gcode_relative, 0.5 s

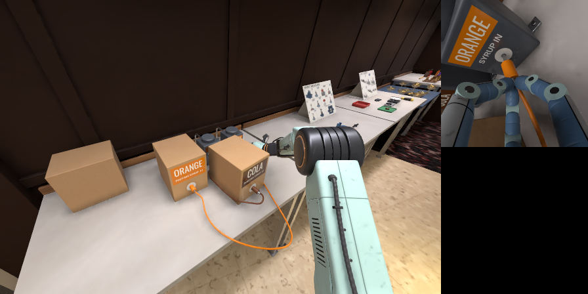R 667 -235 56, 81 29 -52, -47 -22 -86, 2, tips 0 -9 145, 9 4 147, -8 1 146. Base. Camera 63 174 564, 76 -34 -55, -41 -91 0

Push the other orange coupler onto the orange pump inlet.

G91 G1 X25.2 Y3.7 Z-2.3 A0.0 B0.0 C0.0 S0.0
M100 (base) -0.3 -0.2 0.0
